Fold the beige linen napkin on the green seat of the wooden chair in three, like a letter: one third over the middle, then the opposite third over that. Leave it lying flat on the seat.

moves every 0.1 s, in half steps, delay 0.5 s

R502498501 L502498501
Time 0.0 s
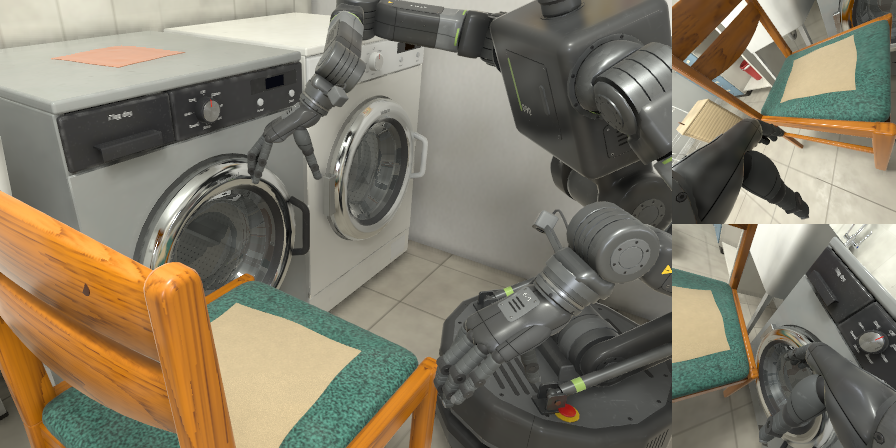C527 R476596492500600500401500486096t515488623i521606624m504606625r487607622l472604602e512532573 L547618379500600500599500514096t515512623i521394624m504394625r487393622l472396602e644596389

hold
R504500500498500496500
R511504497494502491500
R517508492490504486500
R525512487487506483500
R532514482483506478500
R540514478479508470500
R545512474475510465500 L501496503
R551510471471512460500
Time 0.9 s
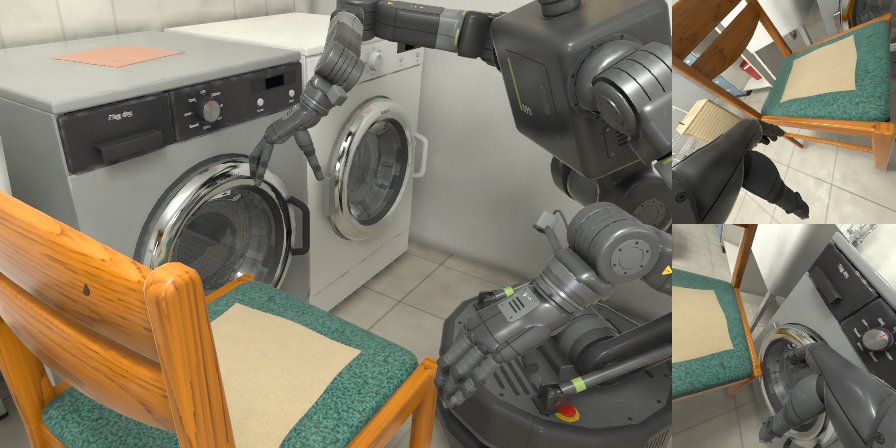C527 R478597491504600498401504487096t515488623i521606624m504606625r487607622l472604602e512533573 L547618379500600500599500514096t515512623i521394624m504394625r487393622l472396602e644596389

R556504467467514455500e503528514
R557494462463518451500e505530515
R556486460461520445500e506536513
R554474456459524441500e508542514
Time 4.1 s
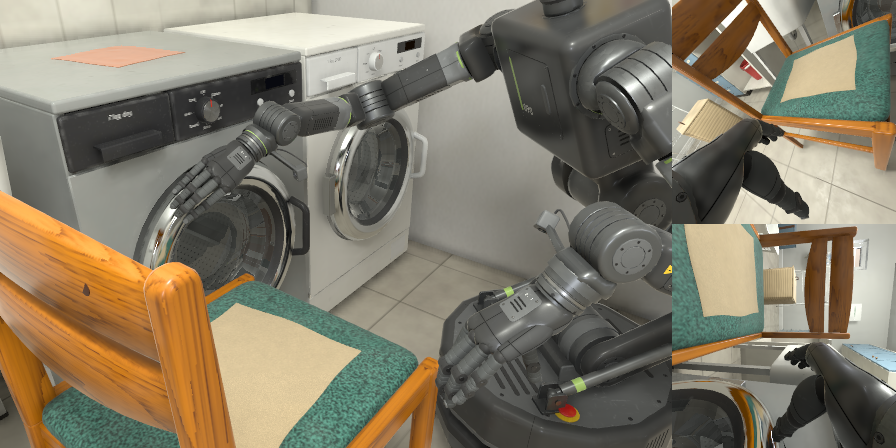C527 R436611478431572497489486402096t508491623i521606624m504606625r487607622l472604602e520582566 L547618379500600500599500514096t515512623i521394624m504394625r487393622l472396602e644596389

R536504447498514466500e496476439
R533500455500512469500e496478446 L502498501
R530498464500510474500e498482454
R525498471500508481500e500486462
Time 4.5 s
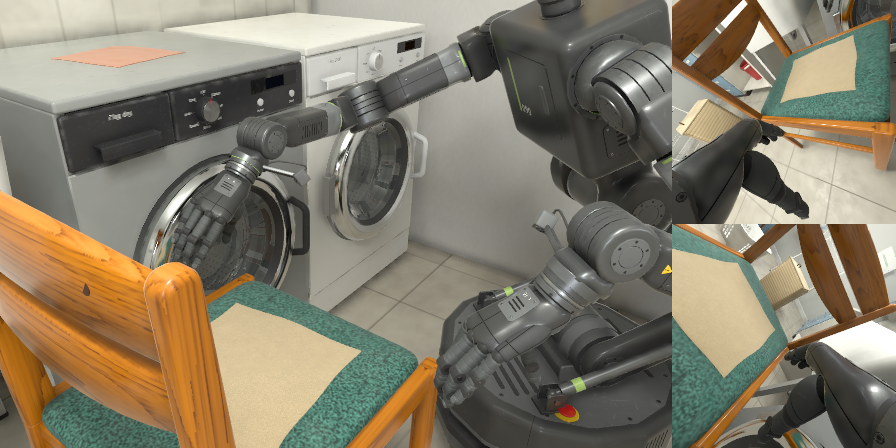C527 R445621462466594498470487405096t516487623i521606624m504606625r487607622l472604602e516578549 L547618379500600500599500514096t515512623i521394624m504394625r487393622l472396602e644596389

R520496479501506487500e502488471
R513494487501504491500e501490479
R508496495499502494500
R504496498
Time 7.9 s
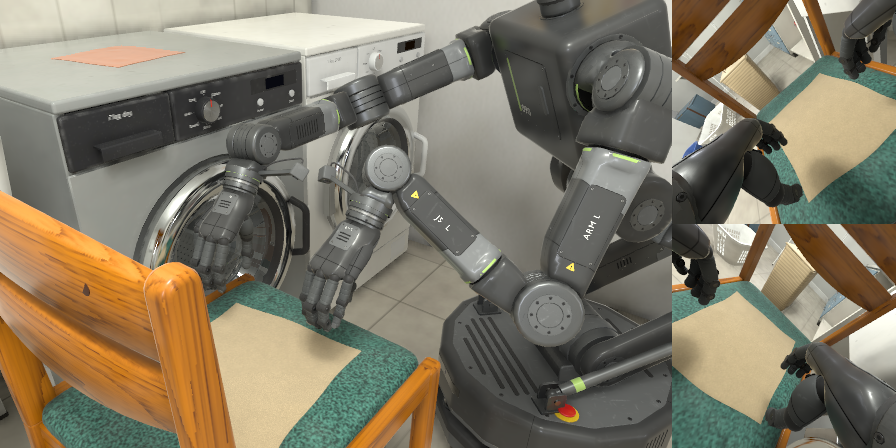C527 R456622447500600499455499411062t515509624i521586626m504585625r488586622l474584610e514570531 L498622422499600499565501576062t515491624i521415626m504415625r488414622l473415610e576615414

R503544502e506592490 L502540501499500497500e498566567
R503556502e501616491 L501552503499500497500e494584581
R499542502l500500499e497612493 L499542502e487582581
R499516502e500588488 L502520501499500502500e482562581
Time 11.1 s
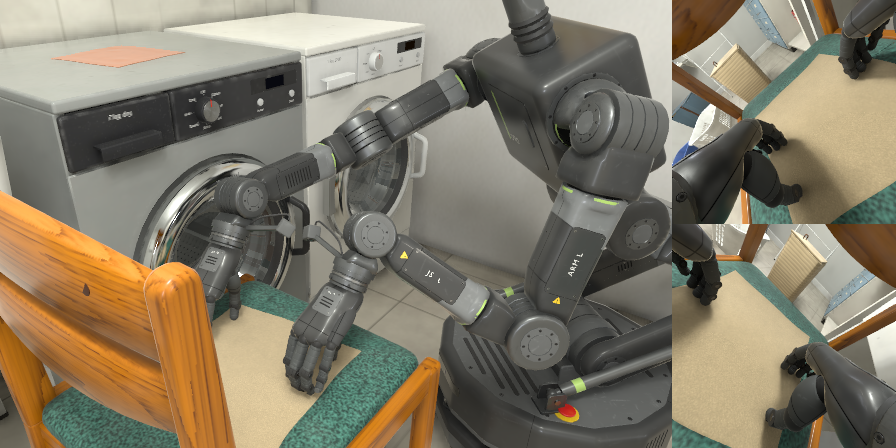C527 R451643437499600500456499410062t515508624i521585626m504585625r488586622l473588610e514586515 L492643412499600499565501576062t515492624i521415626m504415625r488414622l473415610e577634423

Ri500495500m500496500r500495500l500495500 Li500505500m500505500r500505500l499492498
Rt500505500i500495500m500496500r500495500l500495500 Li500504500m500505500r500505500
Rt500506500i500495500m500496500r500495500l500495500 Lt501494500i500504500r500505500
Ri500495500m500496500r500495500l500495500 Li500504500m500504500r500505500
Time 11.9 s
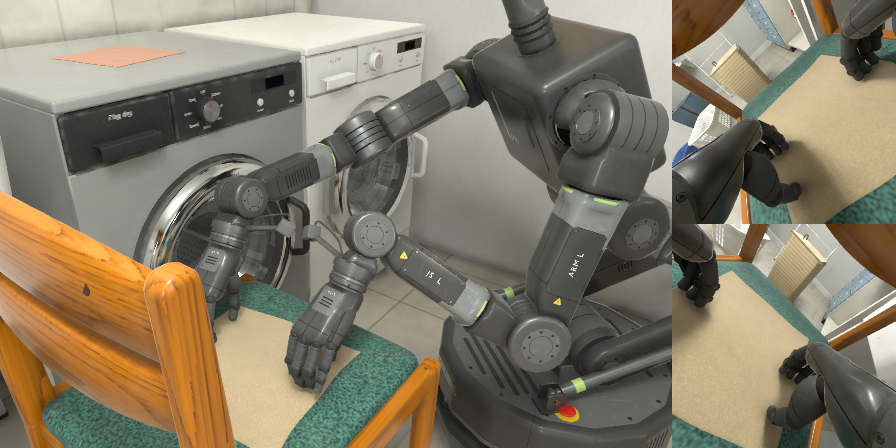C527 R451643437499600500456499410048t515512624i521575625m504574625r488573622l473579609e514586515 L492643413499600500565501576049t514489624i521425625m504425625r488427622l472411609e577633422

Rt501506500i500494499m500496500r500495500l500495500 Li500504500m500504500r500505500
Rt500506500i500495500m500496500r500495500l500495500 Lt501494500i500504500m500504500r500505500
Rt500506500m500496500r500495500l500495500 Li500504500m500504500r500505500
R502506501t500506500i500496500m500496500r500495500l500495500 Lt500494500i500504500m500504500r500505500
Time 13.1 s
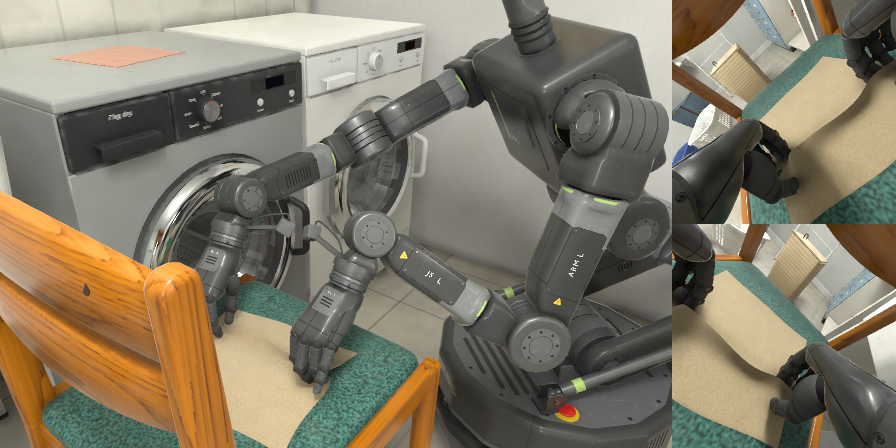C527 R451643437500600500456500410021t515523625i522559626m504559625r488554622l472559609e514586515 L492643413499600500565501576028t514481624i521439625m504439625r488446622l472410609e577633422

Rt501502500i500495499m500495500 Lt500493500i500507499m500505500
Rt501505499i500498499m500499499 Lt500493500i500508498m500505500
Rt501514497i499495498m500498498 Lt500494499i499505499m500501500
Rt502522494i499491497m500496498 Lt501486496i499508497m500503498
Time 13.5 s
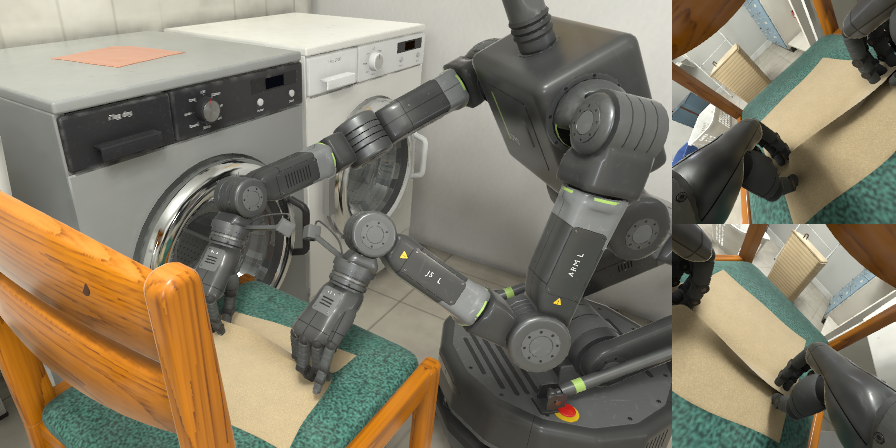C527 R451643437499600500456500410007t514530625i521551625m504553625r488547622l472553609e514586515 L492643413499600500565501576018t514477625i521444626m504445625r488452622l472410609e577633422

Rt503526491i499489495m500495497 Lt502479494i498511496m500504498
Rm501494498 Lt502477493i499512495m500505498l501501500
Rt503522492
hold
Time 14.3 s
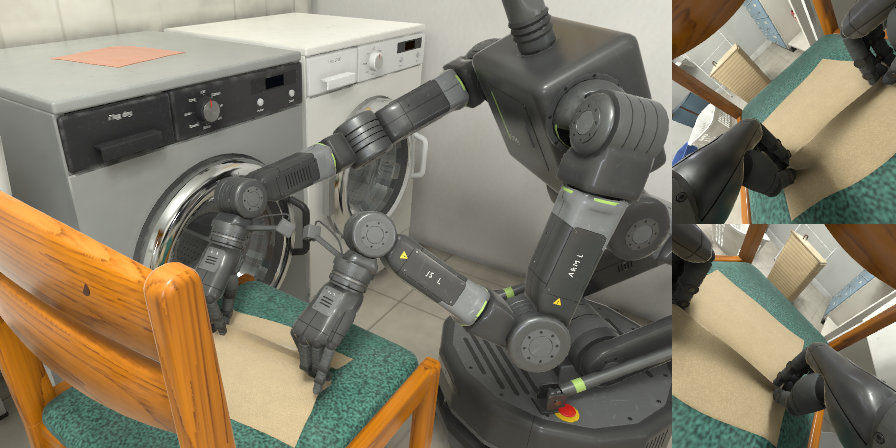C527 R451643437499600499456499410000t515536624i523549625m504550625r488547622l473548609e514586515 L492643413499600500565501576000t515468624i524454624m504453625r488453622l473411609e577633422

Lm500506498
Lt502481493l500501500
Li494509496m500506497
Ll500501500
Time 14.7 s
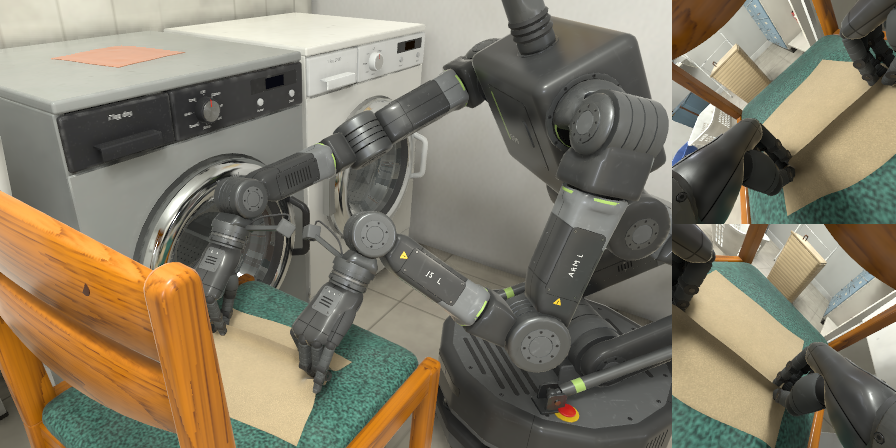C527 R451643437499600499456499410000t515536624i523549625m504550625r488547622l473548609e514586515 L492643413499600500565501576000t515466624i521452625m505453625r488453622l473412609e577633422

Ll500501500
Li499512495
Ll500501500
hold
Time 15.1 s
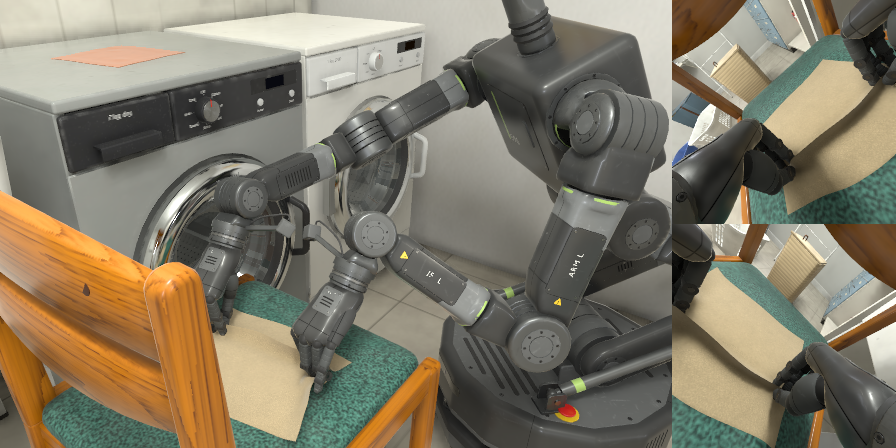C527 R450643437499600499456499410000t515536624i523549625m504550625r488547622l473548609e514586515 L492643412499600499565501576000t516466624i525454624m504454625r488453622l473414609e577633422

R503506507 L504504500l500501500
R503498507 L504498500e498498492
R503490507e493490507 L503488499l500501500e495494482
R501480506e490484508 L503480499e491492478
R501472503e490482508 L502474501l500501500e488490478
R503478502e496490502 L503480502
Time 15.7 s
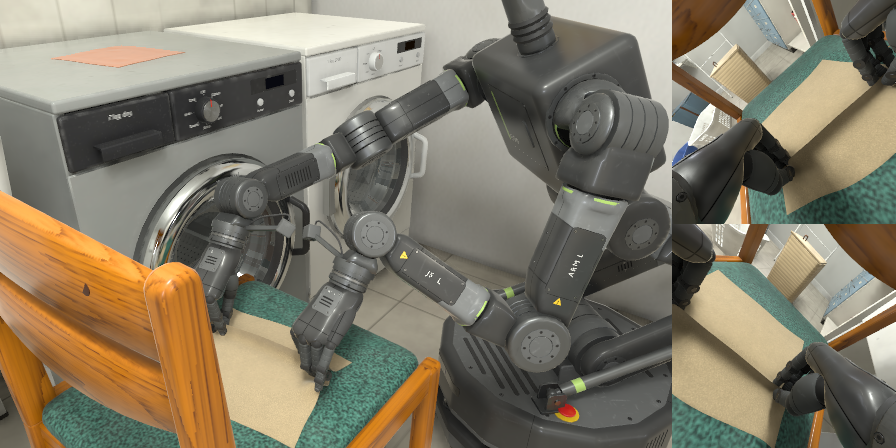C527 R451643437499600499456499410000t515536624i523549625m504550625r488547622l473548609e514586515 L492643413499600500565501576000t514466624i519451625m504454625r488453622l473416609e577633422

Ll500501500
hold
Ll500501500
hold
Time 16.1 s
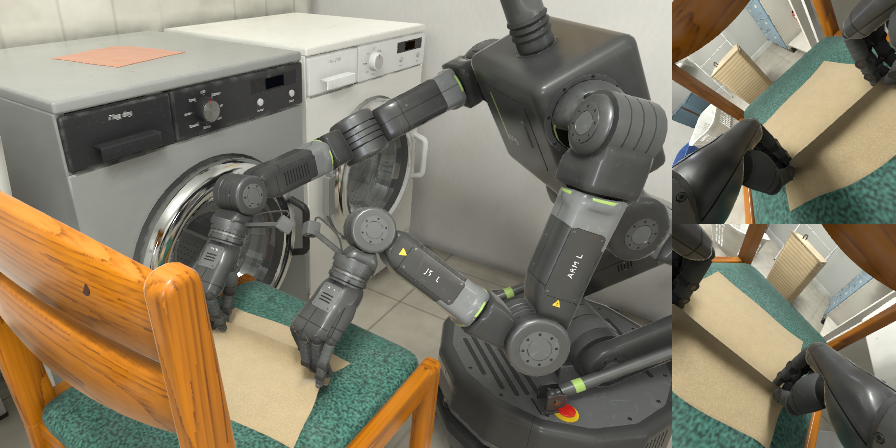C527 R450641437499600500456500410000t515536624i523549625m504550626r488547622l473548609e512585517 L492641412499600499565501576000t515466624i518451625m504455624r488453622l473417609e576633419

Ll500501500
hold
Ll500501500
hold
Ll500501500
hold
Ll500501500
Ll500501500
Ll500501500
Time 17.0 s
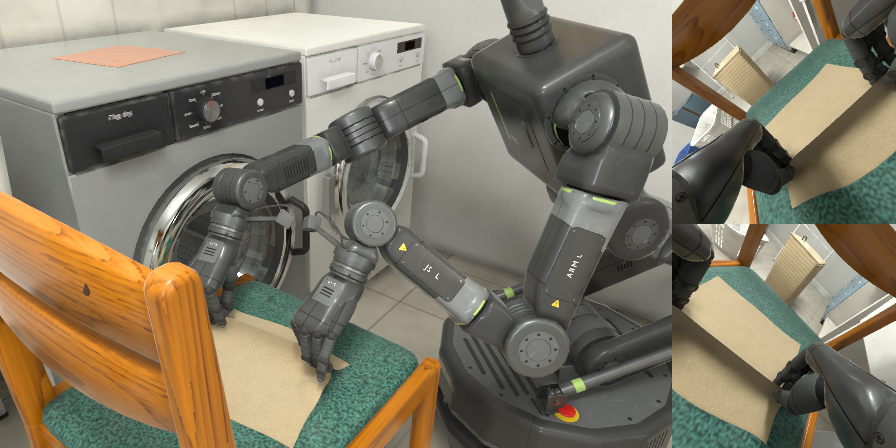C527 R451639437499600500455500410000t515536624i523549625m504550626r488547622l473548609e512584518 L492639413499600499565501576000t515466624i518451625m504455624r488453622l473420609e575632417

Ll500501500
Ll500501500
Ll500501500
Ll500501500
Ll500501500
Ll500501500
Ll500501500
Ll500501500
Ll500501500
Ll500501500
Ll500501500
Ll500501500
Ll500501500e498490470
Ll500501500e495478436
Ll500501500e493468418
Ll500501500e491462416
R502498504 Ll500501500e487456419
Ll500501500e485452422
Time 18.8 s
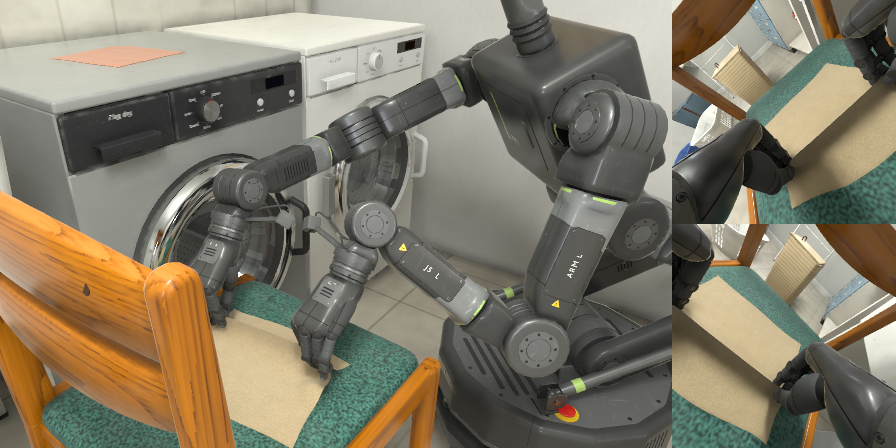C527 R451639437500600500455500410000t515536624i523549625m504550626r488547622l473548609e512584518 L492639413499600499565501576000t515466624i518451625m504455624r488453622l472425609e575632417

Ll500501500e484448428
Ll500501500e482444434
Ll501502500e482442439
Le480440445
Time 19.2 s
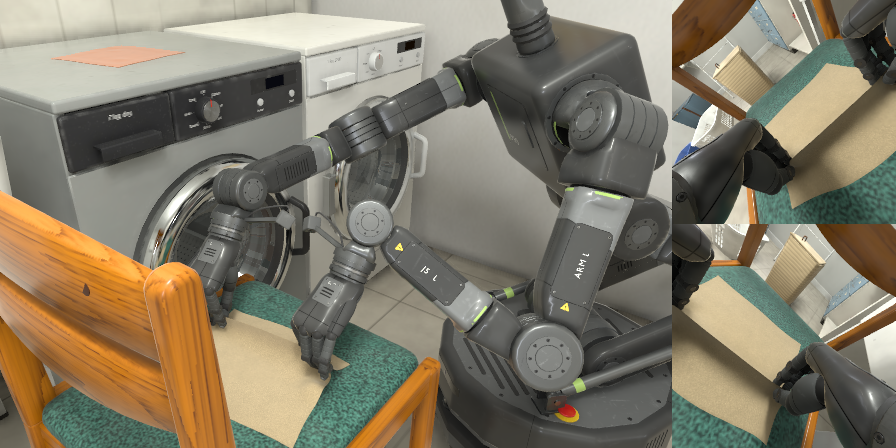C527 R451639437500600500455500410000t515536624i523549625m504550626r488547622l473548609e512584518 L492639413499600499565501576000t515466624i518451625m504455624r488453622l472426609e574627403

Le479440451
Ll500501500e478438456
Le478436460
Le476436466
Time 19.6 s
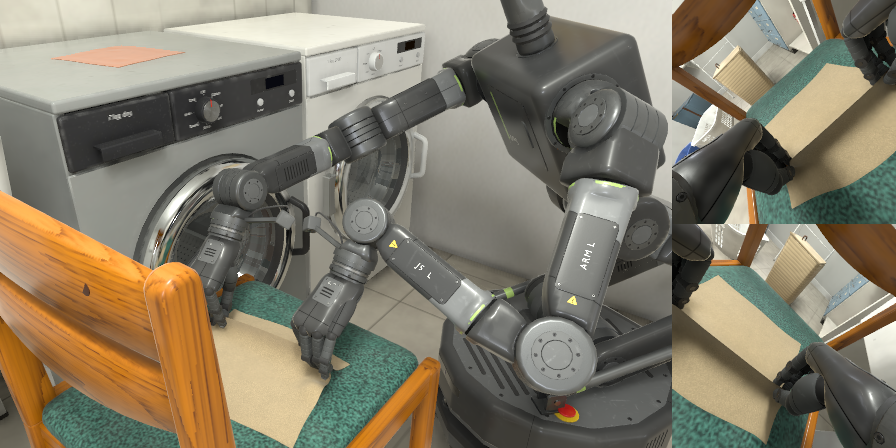C527 R451639437500600500455500410000t515536624i523549625m504550626r488547622l473548609e512584518 L492639413499600499565501576000t515466624i518451625m504455624r488453622l472427609e570616389

Ll500501500e476438471
Le477438476
Le477438481
Ll500501500e477438483
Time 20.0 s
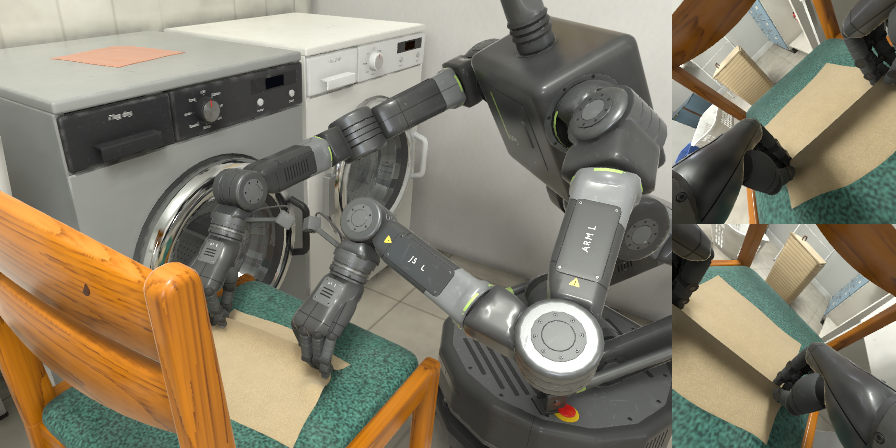C527 R451639437500600500455500410000t515536624i523549625m504550626r488547622l473548609e512584518 L492639413499600499565501576000t515466624i518451625m504455624r488453622l473429609e566604379

Le475442487
Le475442491
Ll500501500e475440494
Le475438498
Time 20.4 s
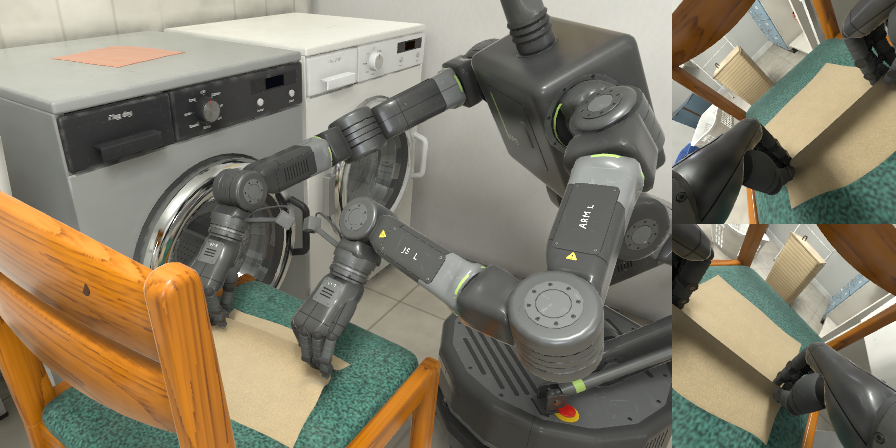C527 R451639437500600500455500410000t515536624i523549625m504550626r488547622l473548609e512584518 L492639413499600499565501576000t515466624i518451625m504455624r488453622l473429609e561592372

Le475440503
Ll500501500e473440505
R503492502 L500492500e475442506
R502476504e492488505 L502476501l500501500e486456503
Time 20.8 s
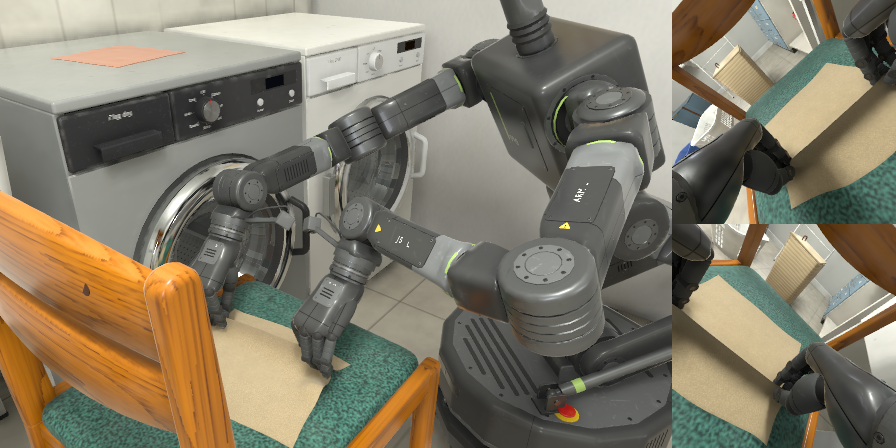C527 R451640437500600500455500410000t515536624i523549625m504550626r488547622l473548609e512584518 L492639413499600499565501576000t515466624i518451625m504455624r488453622l472430609e557580370

R502456504e486472510 L502456504l500501500e498468499
R505440508500502500500e481460519 L504442505500502500500e506472494
R507432511e477454526 L506434509501504498500l500501500
R512426519501502498500e473448535 L509428515501506498500
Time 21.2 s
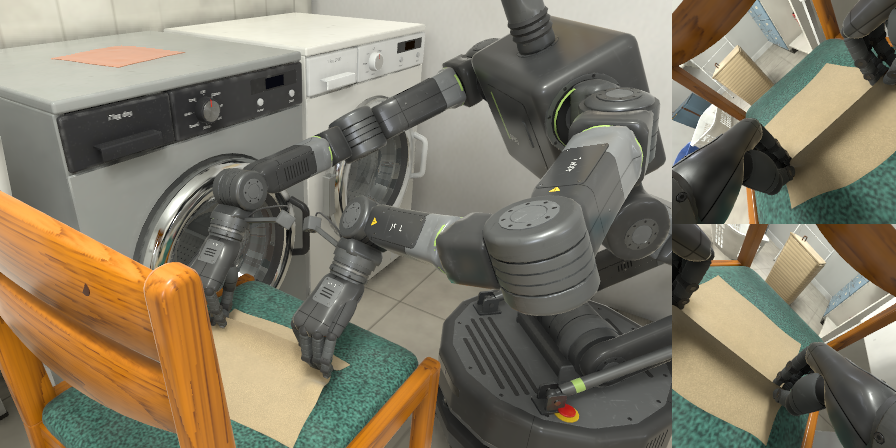C527 R451639437500600500455500410000t515536624i523549625m504550626r488547622l473548609e512584518 L492639412499600499565501576000t515466624i518451625m504455624r488453622l472431609e552567370

R518424528501502498500e474450545 L513424525501506498500l500501500
R524426541504504498500 L518426535502508497500
R529430551504504498500 L523430545502510497500l500501500
R534438562504506498500 L531440555502514497500
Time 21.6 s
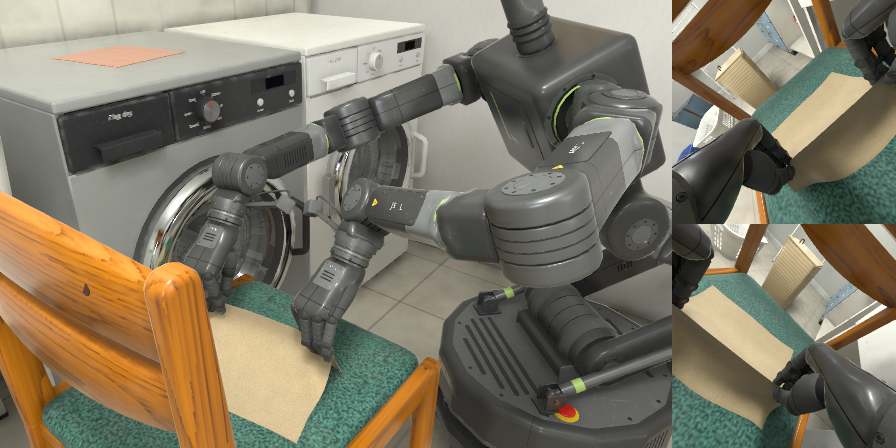C527 R451631438499600500455500411000t515536624i523549625m504550626r488547622l473548609e509579521 L492631413499600499566501575000t515466624i518451625m504455624r488453622l472432609e551559369

R539448569505506496500 L536450563503516495500l500501500
R544458577505506496500 L539460569505516496500e476478520
R545466578505506496500 L540470572505516496500l501501500
R546478581505506496500e501488581 L541478573503516495500l501501500
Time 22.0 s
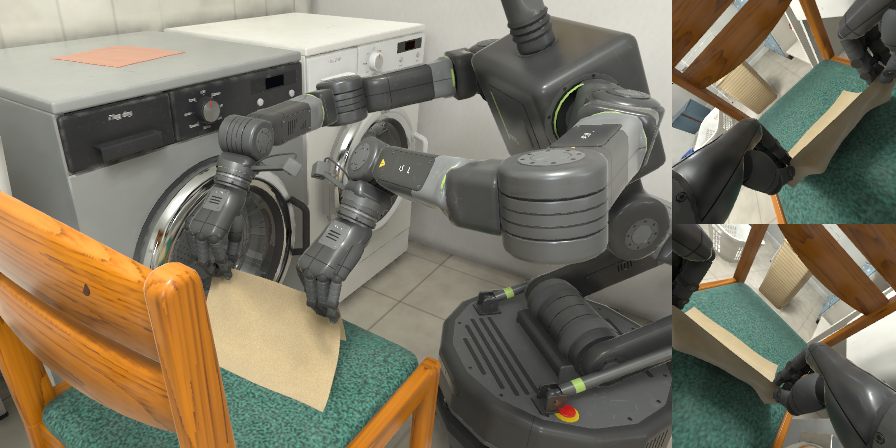C527 R455617444500600502453502412000t515536624i523549625m504550626r488547622l473548609e504570531 L495617418501600501569499572000t515466624i518451625m504455624r488453622l472433609e552553369

R544486580505506496500e506490577 L541486570503514495500
R542490576505506496500e510494570 L536490567503514495500l500501500
R539492569505506496500e513498562 L534494562503514495500
R534502559e512502552 L529504551504512498500
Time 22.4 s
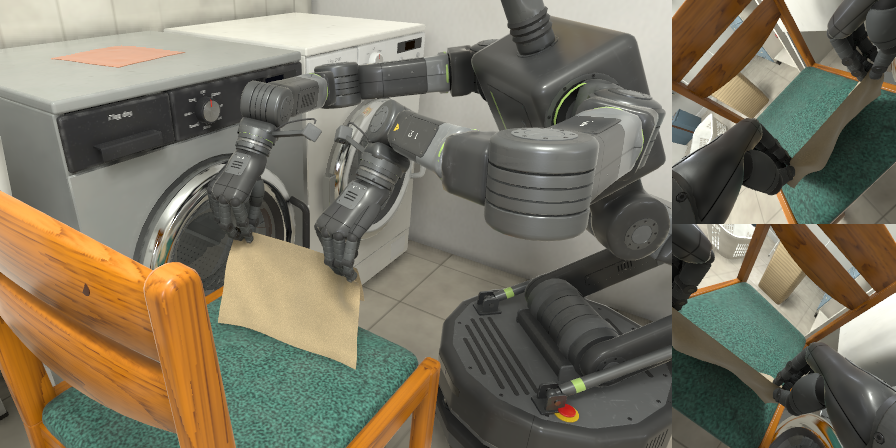C527 R463607457502600504449505414000t515536624i523549625m504550626r488547622l473548609e502565547 L503608431503600503576496565000t515466624i518451625m504455624r488453622l472434609e549548371

R526516545504504498500 L524516541504510498500l500501500
R517530530 L515530526
R508540514 L509540513501504498500l500501500
R499546502501500498500 L500546500l500501500
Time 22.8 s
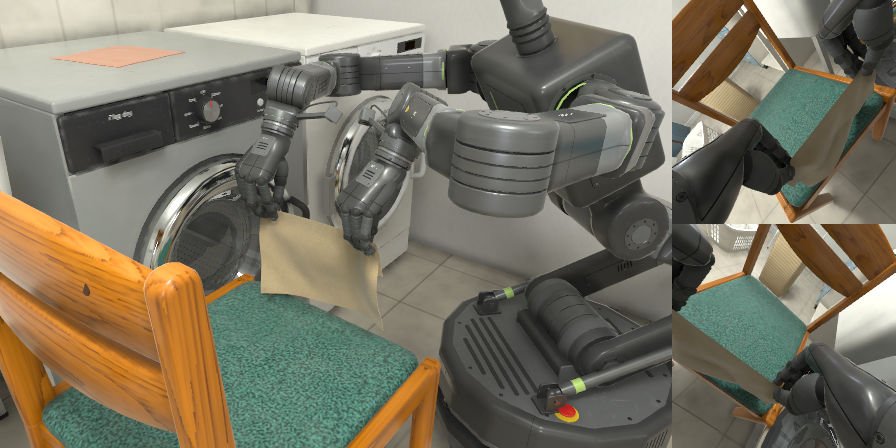C527 R472605473504600507446508416000t515536624i523549625m504550626r488547622l473548609e503563563 L511605444507600504582492556000t515466624i518451625m504456624r488453622l473435609e541546378

R492546490 L493546489501500498500
R486542477503500499500 L484542476l500501500e517520480
R479540470503500499500 L478540467501500498500l500501500
R474536462503500499500 L473536460501500498500l500501500
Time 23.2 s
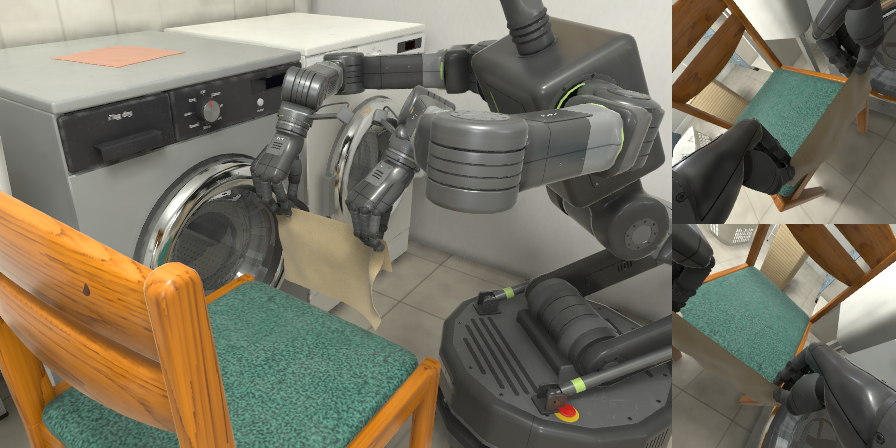C527 R477609480505599509444511418000t515536624i523549625m504550626r488547622l473548609e506564572 L515609451509599505585490551000t515466624i518451625m504456624r488453622l472436609e536547384

R472538459504500498500 L469538455502500497500l501501500
R468536454 L469536452l501501500
R466534453503500499500 L467534451503500499500l500501500
R466532453503500499500e495504433 L466530453503500499500
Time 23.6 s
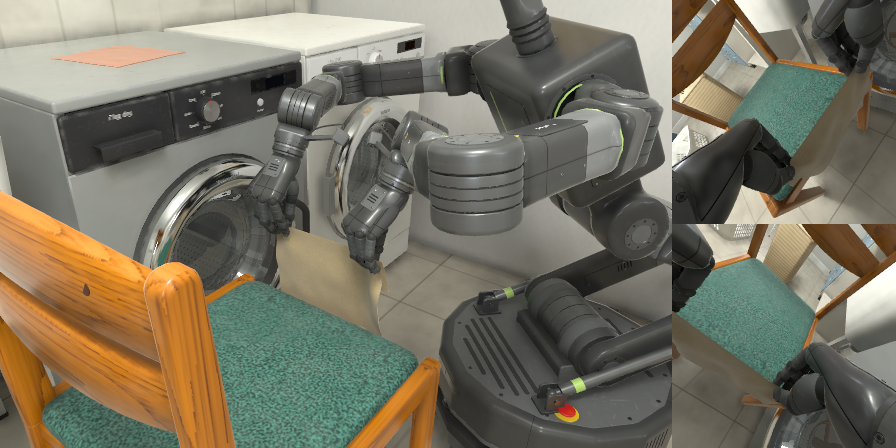C527 R474618478507599510444512418000t515537624i523549625m504550626r488547622l473548609e506569570 L513619449510599506585488551000t515466624i518451625m504456624r488453622l472437609e537553382

R466528453e497500430 L467528451501500498500l500501500
R466524453500500500500e501504427 L467526451501500498500l500502500
R468522454501500498500 L469524455501500498500
R468524456 L471522456
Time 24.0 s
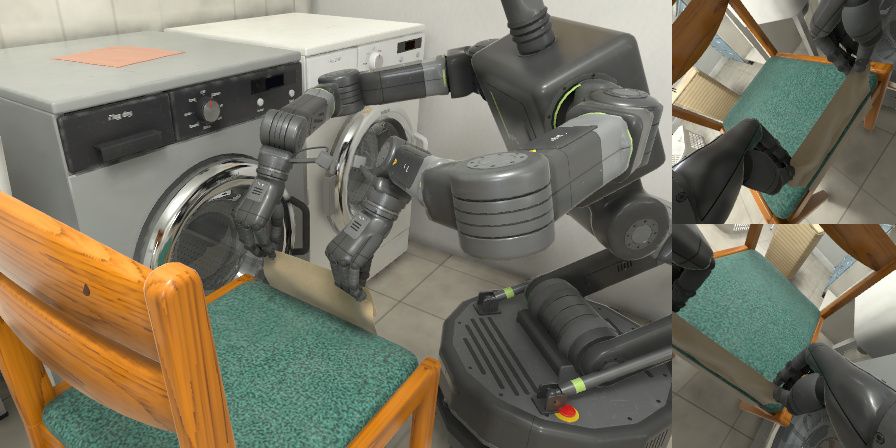C527 R468626469508599513444515418000t515537624i523549625m504550626r488547622l473548609e504572559 L507626441512599507585486550000t515466624i518451625m504456624r488453622l473438609e542556376

R470522458502500501500 L471520456l501502500e513502491
R471520460 L470520458500500500500
R473516464 L472518461
R479516470 L478516467l500501500
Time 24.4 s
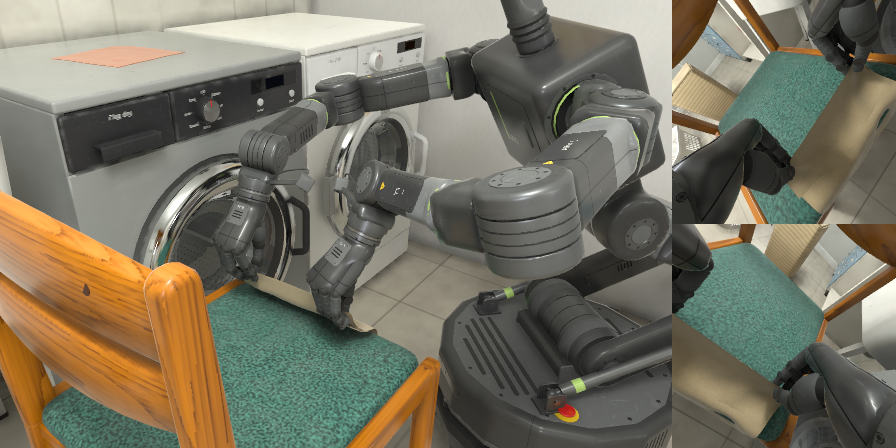C527 R461632460510599514445517418000t515537624i523549625m504550626r488547622l473548609e503573545 L500633431514599509585483550000t515466624i518451625m504456624r488453622l472440609e548559372

R483512478t502520492i497489495m501494496r500501500l500501500 L484510473t502482494e508516495
R490506489t501511495i497497498m500501498r499507500l499506501 L491504485t501489497i502505498m500495501r499493501l500497500
Rt500497499i499510501m500513500r499515501l498516501 Lt500502500i502489501m500487501r499484501l500492500
R501496503t500487500i499517501m500518500r500517500l500521500 Lt500511500i502482501m500478501r500481500l500488500
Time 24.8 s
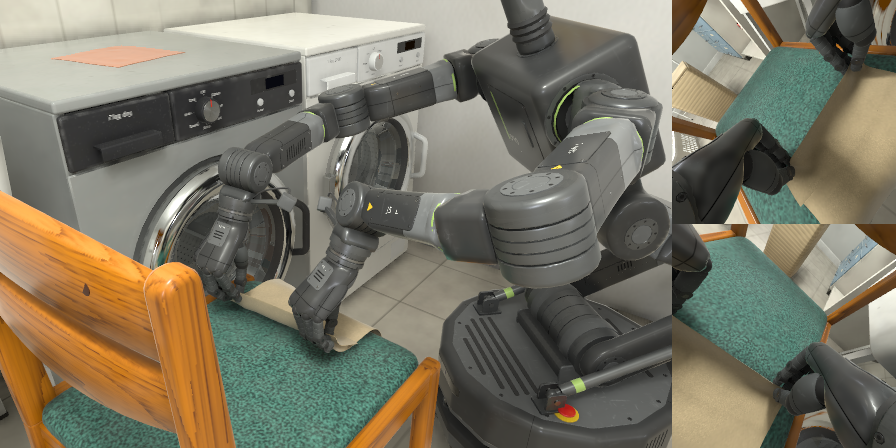C527 R454637451510598515445519419000t515537624i523549625m504550626r488547622l473548609e505575530 L493637423515598509585482550000t515466624i518451625m504456624r488453622l473442609e551559370

Rt500484501i499520499r501517500l501516499 Lt500513501i501480500m500483501r501487499l500489500
Rt500489501i499512499m500508500r501509499l501509499 Lt500509501i501486499m500487501r501491499l500493500
Rr500505499 Li500495499m500494500
hold
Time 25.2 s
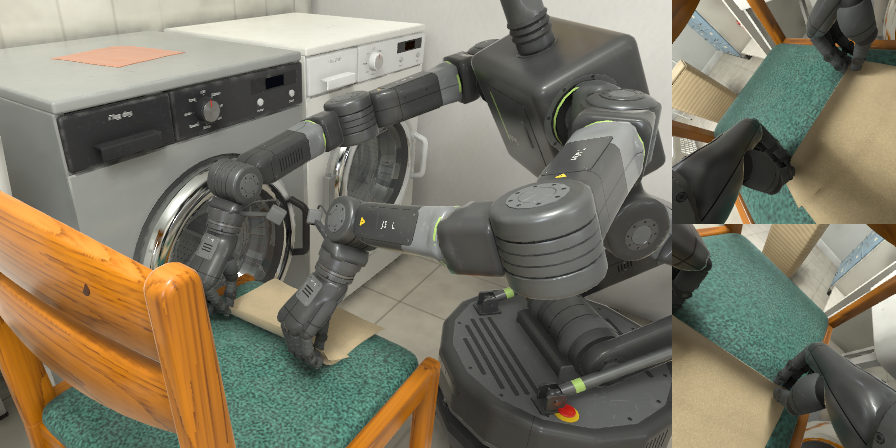C527 R451640447510598515445519419000t515537624i522551625m504553625r487551622l472552610e509575519 L490640419515598509585482550000t515465624i520450625m504453624r487449622l472440609e552562369

Rr500501500
Rt500501500
R503494502t500497500i500503500m500504500r500504500l500504500 L502494501t500502500i500498500m500497500r500497500l500497500
R503484502t500491500i500509500m500509500r500509500l500509500 L502484501t500508499i500492500m500491500r500491500l500491500
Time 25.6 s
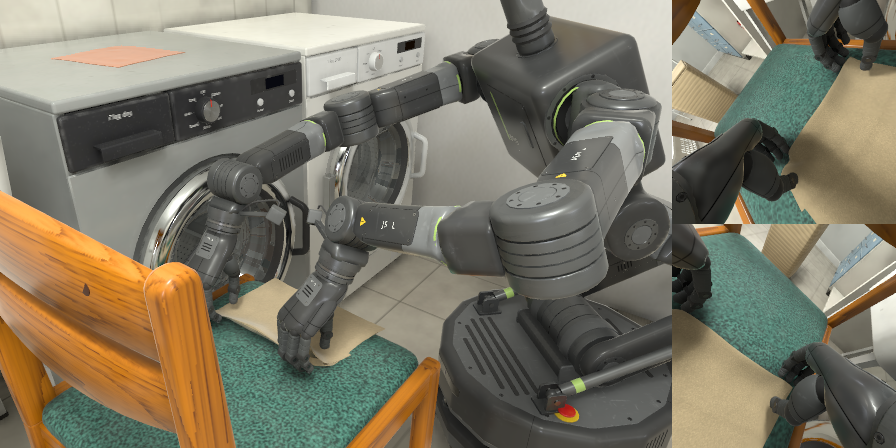C527 R451640447510598515445518419032t515523624i521570625m504570625r488569622l472572609e509575519 L490640419515598509585483550031t515477625i521430625m504432626r488431622l472428610e552562369

R503472502t500491500i500509500m500509500r500509500 L502472501t500509500i500491500m500490500r500490500l500491500
R503462502l500506500 L501462503
R503462502 L502462501
R503472502 L500474500l500499500
R503488502
hold
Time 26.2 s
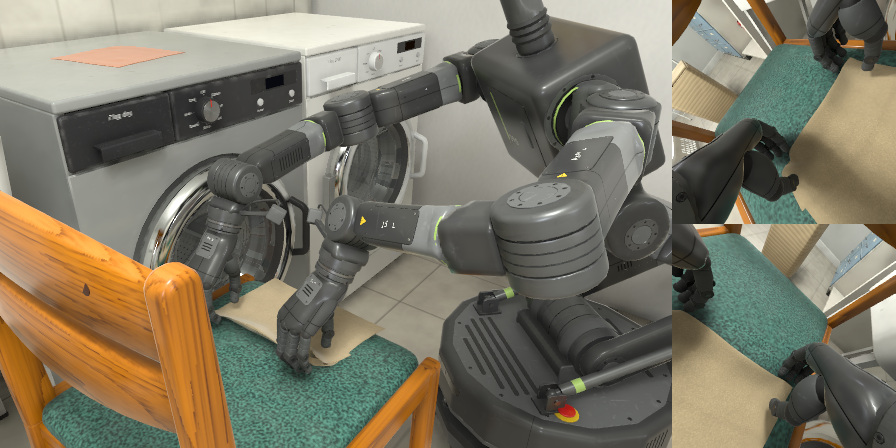C527 R451639447510598515445518419040t515519624i521574625m504574625r488575621l472577609e508575519 L490639419515598509585483550039t515480624i521426625m504426625r488426622l472423610e552561368

hold
hold
Le503514499
Le507540500
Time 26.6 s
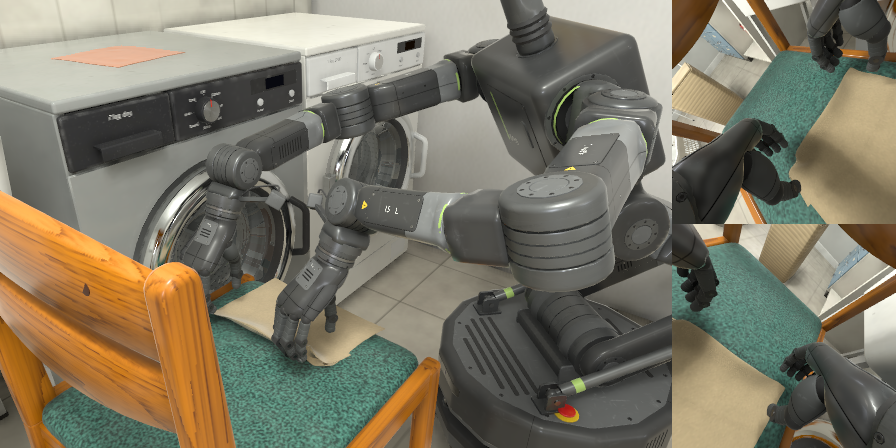C527 R451633447510598515445518419051t515514624i521580625m504580625r488580621l472583609e507572521 L490633419515599509585483550052t515486625i521420625m504419625r488419622l472418610e553559368

L502498501e513560499
Le513568501
Le514568504
Le515570510
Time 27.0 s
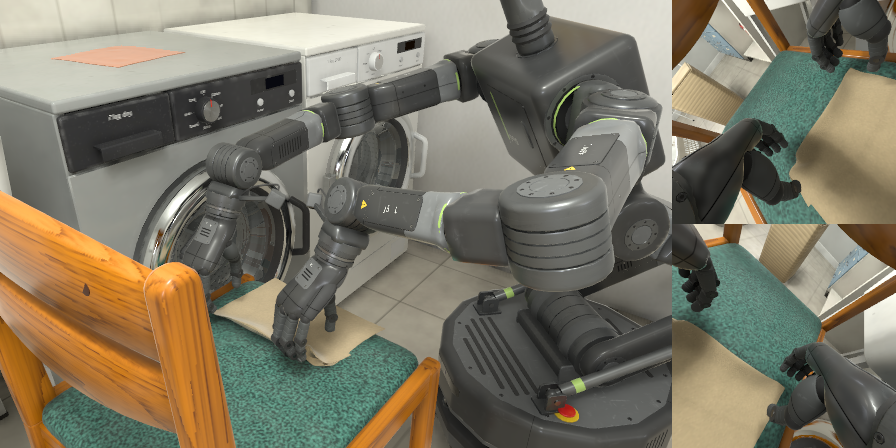C527 R451633447510598515445518419052t515514624i521580625m504580625r488580621l472583609e507572521 L490633419515598509585483550052t515487625i521420625m504419625r488419622l472417610e553559368

Le515570514
Le513570517
Le512570522
Le512570526
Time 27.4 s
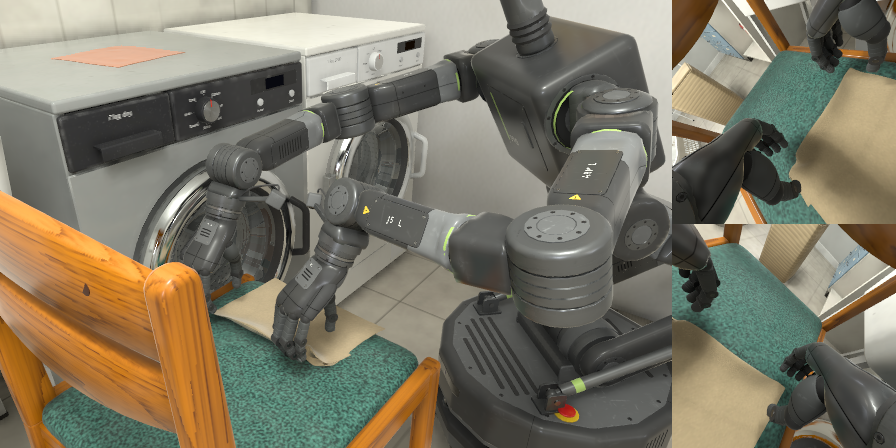C527 R451633447510598515445518419052t515514624i521580625m504580625r488580621l472583609e507572521 L490633419515598509585482550052t515487625i521420625m504419625r488419622l472417610e556568367

Le513572532
Le512574538
Le510574544
Le509574550
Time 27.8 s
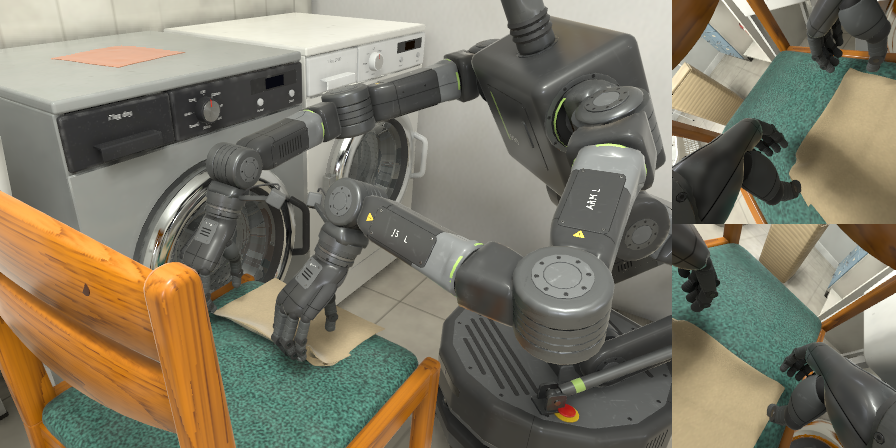C527 R451633447510598515445518419052t515514624i521580625m504580625r488580621l472583609e507572521 L490633419515598509585482550052t515487625i521420625m504419625r488419622l472417610e559582369

Le507572556
Le506570563
Le506566570
Le503560575
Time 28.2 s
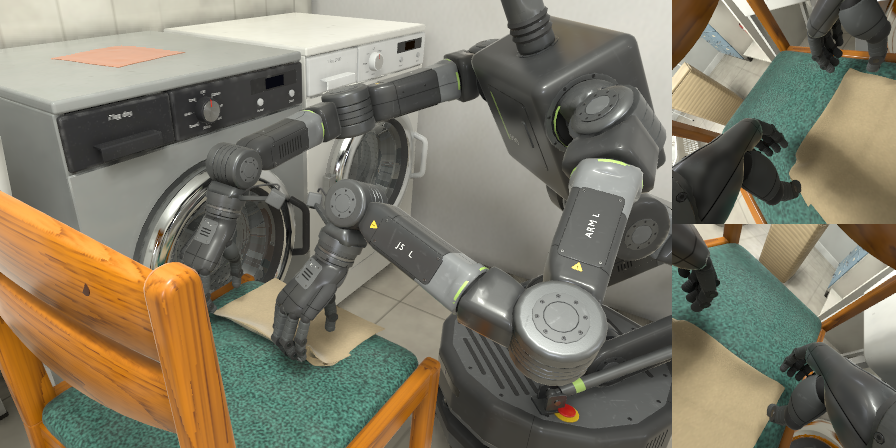C527 R451633447510598515445518419052t515514624i521580625m504580625r488580621l472583609e507572521 L490633419515598509585482550052t515487625i521420625m504419625r488419622l472417610e562596374

Le500554578
Le499550584
Le497544588
Le493538590
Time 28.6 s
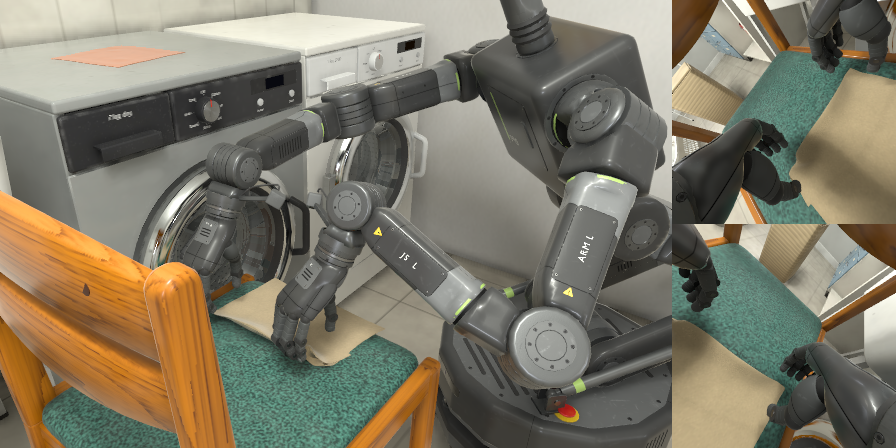C527 R451633447510598515445518419052t515514624i521580625m504580625r488580621l472583609e507572521 L490633419515598509585482550052t515487625i521420625m504419625r488419622l472417610e565610385

Le495526572
hold
hold
hold
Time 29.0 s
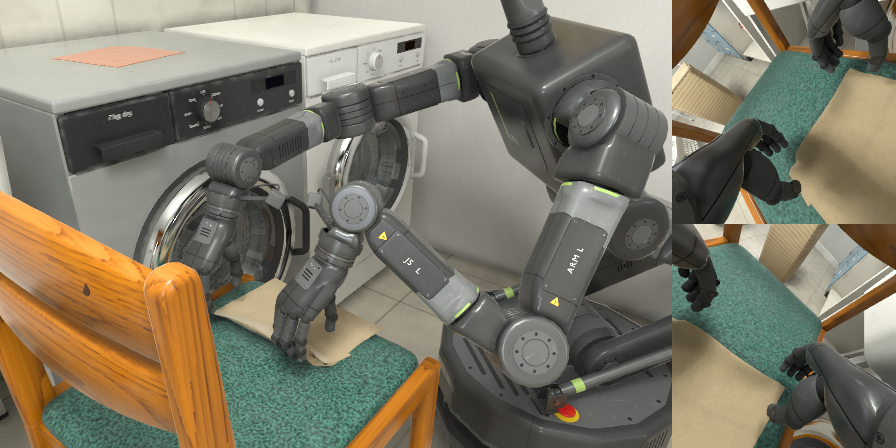C527 R451633447510598515445518419052t515514624i521580625m504580625r488580621l472583609e507572521 L490633419515598510585482550052t515487625i521420625m504419625r488419622l472417610e566622400

hold
hold
R517496518496500502500t500505500i500496500m500495500r500496500l500496500 L515498517498500503500t500495500i500504500m500504500r500504500l501503500
R535498534491500506500t500511500i500490500m500490500r500490500l500491500 L529498532495500508500t500489500i500510500m500510500r500510500l501509500
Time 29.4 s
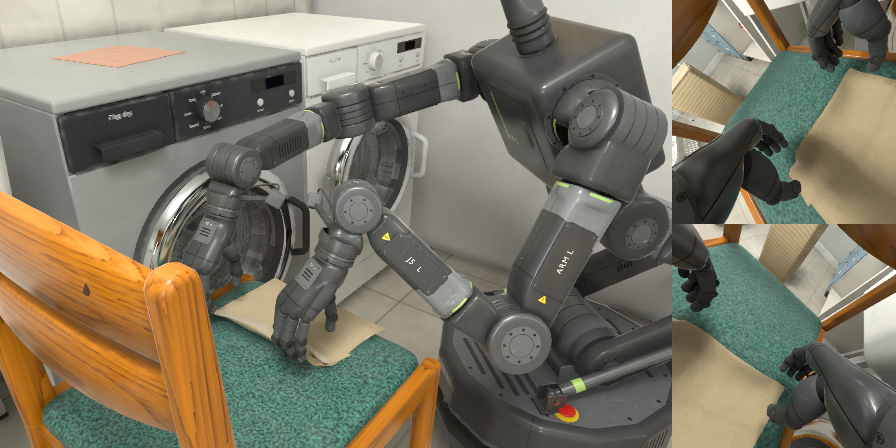C527 R451633447510598515445518419052t515514624i521580625m504580625r488580621l472583609e507572521 L490633419515598509585483550052t515487625i521420625m504419625r488419622l472417610e566627414

R545502549489500507500t500512500i500488500m500488500r500488500l500489500e477512608 L538500545494500510500t500488500i500512500m500512500r500512500l500510500
R548502547489500507500t500510500i500490500m500494500r500490500l501490500 L538502545494500510500t500493499i500507500m500508500r500508500l500506499
R547504546490500505500t500503500i500496500m500495500r500495500l501495500 L541506544494500510500t500495499i500502500m500501500r500505500l500506500e539516506
R547510546490500505500t500503500i500497500l500497500 L540510546494500510500t499500500i500501500m500502500l500501500e541514502
R541516547490500505500t500503499m500497499r500499500 L538516545494500510500t500498500i500503500m500504500r500502500l500504500
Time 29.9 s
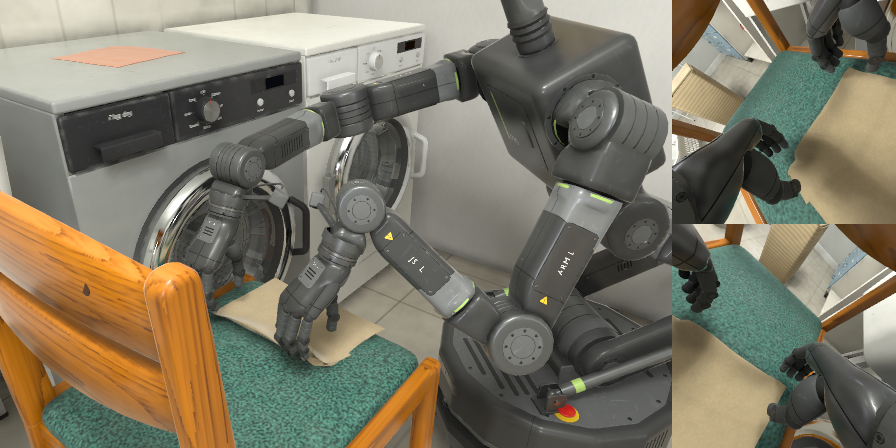C527 R453633449509599514445516418046t515516624i521578625m504577626r488578621l472580609e507573523 L492633420513599508585484550047t515484625i521423625m504422625r488421622l473419610e567628414

R540520546491500504500t500501500i500499500m500499500 L535520546495500508500t500496499m500502499
R532526539493500503500t500504499i500498500m500498500 L530528538496500507500t500499500i500501500m500501500l500502500
R521530530494500501500t500510498i500495499m500497499 L521532527497500505500t500497500i500501500m500501500
R511528516497500501500t500499500i500501500m500501500 L512528515t501490498i500505499m500503500
